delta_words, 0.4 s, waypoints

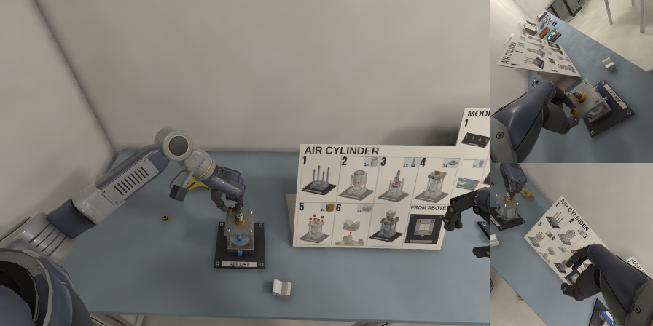R 377 378 199, 0 100 0, -26 0 97, 34, tips 15 22 125, 23 71 125, 6 71 125, -10 41 66, -21 39 60. L -41 539 366, -1 100 0, -100 -1 5, 4, tips 15 -33 124, 16 -60 126, 7 -45 63, -10 -42 56, -22 -42 51. Base. Head 15 45. Camera 668, 0 71 70, 100 0 0

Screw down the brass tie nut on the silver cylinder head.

R left 1 near 1 close 1t500500500i500500500r500500499l500500500 L up 1 ccw 44 tipright 1 open 4t500503500i499496500m500500501r500500501l500500500 B500500500 E500499
